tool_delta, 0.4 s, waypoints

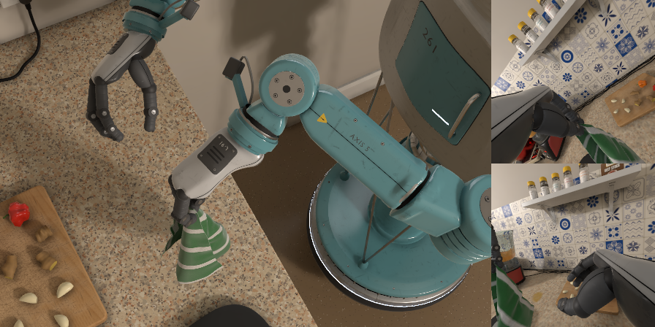R -124 949 521, 26 58 -77, -89 -16 -42, 34, tips 15 22 124, 21 71 125, 4 71 125. L -35 895 372, -17 97 -18, 72 25 65, 0, tips 14 -40 126, 23 -49 125, 4 -50 127. Camera 2094, 4 90 44, 100 -4 0

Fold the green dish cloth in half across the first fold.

R482498505496501501499t500500500i500500500m500500500 L490488496502478517500t502478492i497513495m501508496
